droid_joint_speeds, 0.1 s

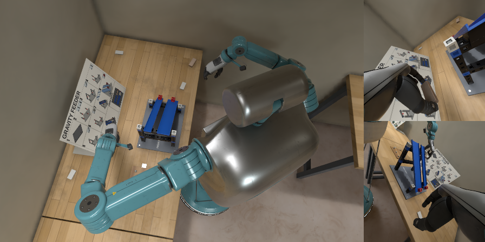R joints 41 43 -41 114 73 -75 -26, 410 -139 210, 0 0 -100, 25 97 0, 21, tips 15 22 125, 15 73 125, 6 43 74. L joints 32 96 -62 119 59 -23 26, 367 412 170, -2 1 -100, -96 29 2, 38, tips 15 -10 125, 15 -80 126, 6 -45 62. Torso joints 371. Base. Camera -54 364 1282, 29 -22 -93, -50 -86 5

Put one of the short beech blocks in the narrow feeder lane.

[-0.01, 0.01, 0.00, 0.02, 0.00, 0.00, 0.01, 0.77, 0.000, 0.000, 0.000, 0.000, 0.000, 0.000, 0.000, 0.000, 0.000, 0.31, -0.76, 0.40, -0.19, 0.27, -1.07, -0.63, 0.77, 0.000, 0.000, 0.000, 0.000, 0.000, 0.000, 0.000, 0.000, 0.000, 0.000, 0.000, 0.000, 0.00]
